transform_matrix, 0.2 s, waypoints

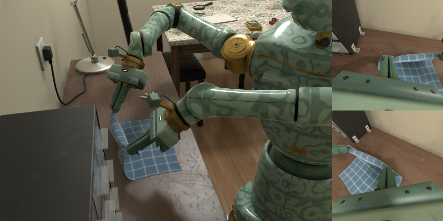R 535 -459 891, 75 7 -66, 9 -100 0, 2. L 650 -292 888, 50 -64 -59, -79 -61 -1, 2. Camera 1085 144 1388, -67 -51 -54, -58 81 -4
right matrix: 0.656 0.094 0.749 0.535 0.059 -0.996 0.073 -0.459 0.752 -0.004 -0.659 0.891; gripper: 0.002
left matrix: 0.356 -0.790 0.499 0.650 -0.466 -0.613 -0.638 -0.292 0.810 -0.005 -0.586 0.888; gripper: 0.002

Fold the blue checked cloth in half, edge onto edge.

right matrix: 0.697 0.024 0.717 0.513 0.012 -1.000 0.022 -0.438 0.717 -0.007 -0.697 0.892; gripper: 0.003
left matrix: 0.364 -0.811 0.458 0.639 -0.504 -0.585 -0.635 -0.281 0.783 0.000 -0.622 0.889
